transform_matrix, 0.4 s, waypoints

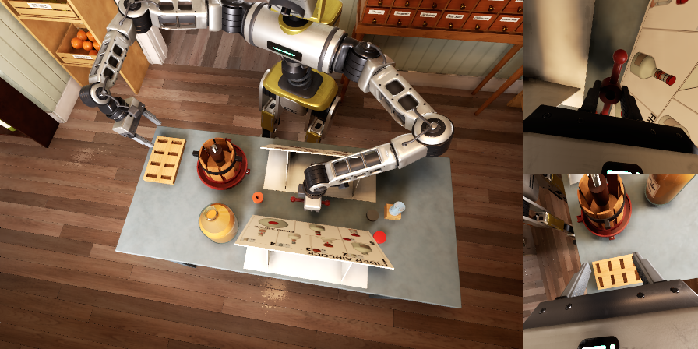R 486 -291 1084, -15 41 -90, 94 35 0, 76. L 415 261 971, 0 0 -100, 93 38 0, 34. Base. Camera 717 320 1922, -30 -24 -92, -50 87 -7
right matrix: -0.318 0.936 -0.155 0.486 0.842 0.353 0.408 -0.291 0.437 0.000 -0.900 1.084; gripper: 0.076
left matrix: -0.378 0.926 0.002 0.415 0.926 0.378 -0.003 0.261 -0.003 0.001 -1.000 0.971; gripper: 0.034
base: 0.000 0.000 0.000

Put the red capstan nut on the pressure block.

right matrix: -0.318 0.935 -0.154 0.486 0.843 0.354 0.406 -0.291 0.434 -0.001 -0.901 1.084
left matrix: -0.414 0.910 0.001 0.426 0.910 0.414 -0.003 0.244 -0.004 0.000 -1.000 1.067; gripper: 0.024
